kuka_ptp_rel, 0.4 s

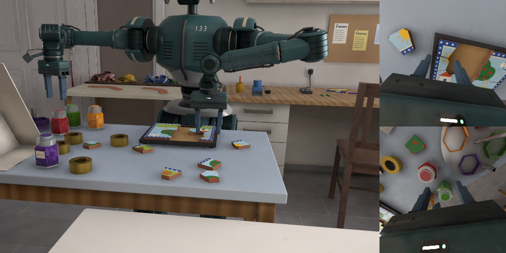R joints 94 83 -90 116 -88 93 47, 369 -389 124, 0 0 -100, -24 -97 0, 61. L joints 92 47 -104 128 -97 79 -90, 338 153 46, 0 0 -100, 15 -99 0, 56. Torso joints 355. Base. Camera 1349 394 343, -92 -28 -27, -29 96 2

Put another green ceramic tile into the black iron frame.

L: PTP_REL {A1 0.73, A2 -1.07, A3 2.32, A4 -16.72, A5 4.96, A6 0.99, A7 -27.69}
